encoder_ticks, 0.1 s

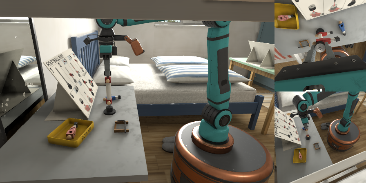R joints -25 7 91 0 82 -167, 673 282 207, 0 0 -100, 21 -98 0, 31. Camera 451 1026 414, 11 -92 -37, -99 -12 2
1766,2132,3078,2049,2980,146,31

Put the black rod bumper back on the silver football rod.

1766,2132,3080,2049,2976,147,21
